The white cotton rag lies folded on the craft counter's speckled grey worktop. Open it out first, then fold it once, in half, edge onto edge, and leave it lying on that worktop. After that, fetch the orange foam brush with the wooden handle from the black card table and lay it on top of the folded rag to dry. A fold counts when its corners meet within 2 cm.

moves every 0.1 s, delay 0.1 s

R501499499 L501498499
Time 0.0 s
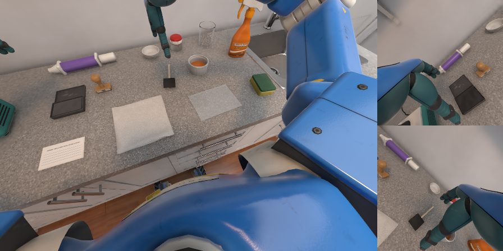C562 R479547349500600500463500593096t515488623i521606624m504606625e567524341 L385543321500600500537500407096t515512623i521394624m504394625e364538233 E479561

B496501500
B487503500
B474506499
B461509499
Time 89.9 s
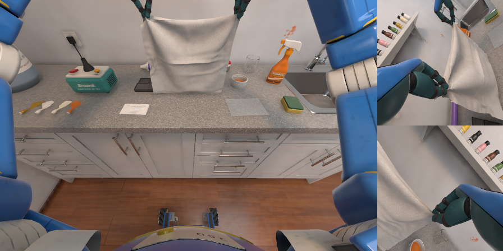C549 R541516390501595532480469593000t515539625i522550626m505545625e594532309 L461516390500594534419519445000t513456624i524449625m503449625e400516302 E500549

R500530464494500500500 L500531463496500500500
R500535467493500500500 L499535466495500500500
R500539470492500501500 L499538470495500499500
R500540470492500500500 L500540470495500500500
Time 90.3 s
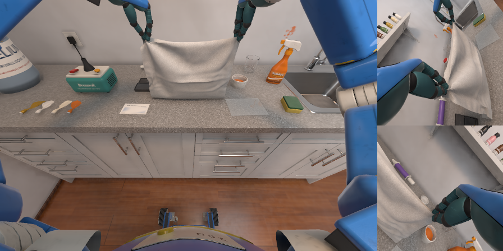C549 R541529376501597524480476595000t515539625i522550626m505545625e602540305 L461529376500596529419516444000t513456624i524449625m503449625e388523295 E500549

R500541468492500500500 L500541468495501500500e480511482
R500540466492500500500 L500540466495501500500
R501540465492500500500 L499539464495500500500
R500541464491499500500 L499541463494500500500
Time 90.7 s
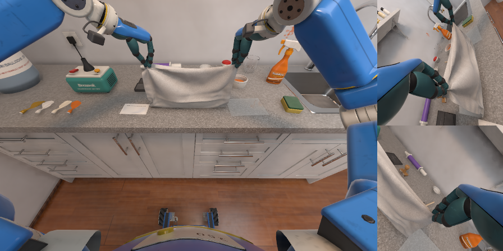C549 R541547363500599514480486597000t515539625i522550626m505546625e609549299 L461547363500597523419513443000t513456624i524449625m503449625e380527287 E500549

R500541463491500500500 L500541463494500500500
R500540463491500500500 L500541463494500500500
R500541463491500500500 L500541463494500500500
R500540464490500500500 L500540463494500500500
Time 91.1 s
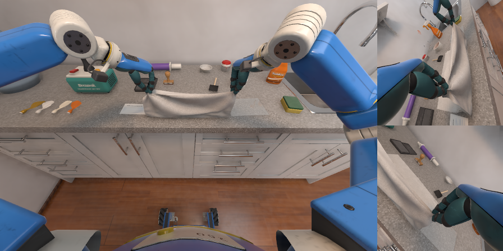C549 R541564347500600502480498598000t515540624i522551626m505546625e614557292 L461564348500599515419508442000t513456624i524450625m503449626e374530279 E500549

R500538464491500500500 L500537464494500500500e491501483
R500535465492500500500 L499535464494500500500e491502483
R500533464494500500500 L499533464495501500500e492504484
R500530465494500500500 L500531465495501500500e493504486
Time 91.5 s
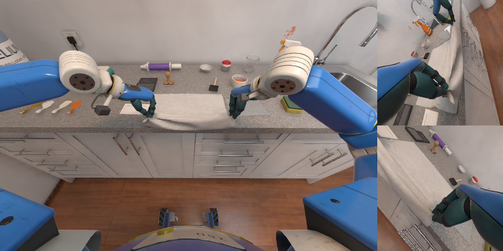C549 R541580333500600491480509598000t515540624i522551626m505546625e618564285 L461580333500600507419504442000t513456624i524450625m503449626e370532271 E500549

R500527468495500500500 L500527468496500500500
R500523474496500500500 L500522473497500500500
R500515483497500500500 L500514482497500500500
R500508490498499500500e496515496 L500508489
